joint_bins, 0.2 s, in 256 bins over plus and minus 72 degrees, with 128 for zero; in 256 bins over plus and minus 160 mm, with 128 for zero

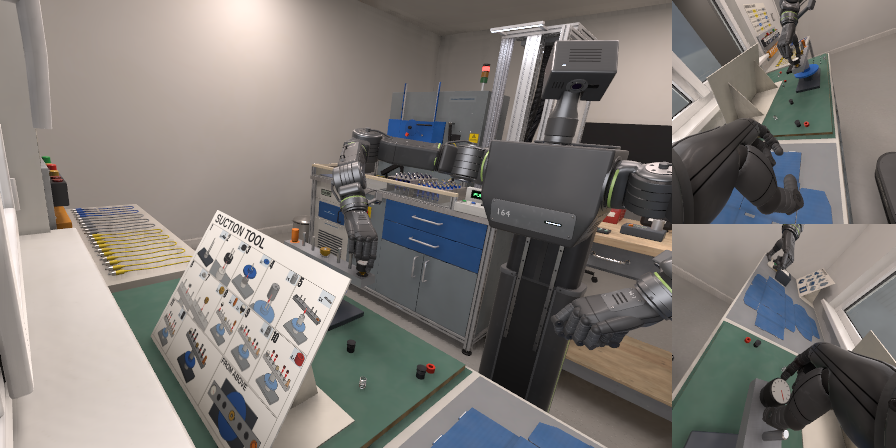R joints 102 60 -113 105 114 -44 -35, 501 -198 983, 0 0 -100, 39 92 0, 25, tips 13 13 105, 12 65 106, 6 36 63, -8 34 55, -18 33 50. L joints 67 71 -72 113 107 -57 -17, 440 211 982, -21 -15 -96, -57 82 0, 17, tips 14 -19 90, 14 -60 92, 5 -37 62, -8 -34 55, -18 -33 50. Torso joints 740. Base. Camera 1056 289 1273, -66 -70 -27, -74 67 8

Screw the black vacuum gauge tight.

128 128 128 127 128 128 128 51 128 133 128 128 123 128 128 128 128 128 128 128 128 128 128 128 128 128 128 128 128 128 55 128 128 128 128 128 128 128 128 128 128 128 128 128 128 128 128 128 128 128
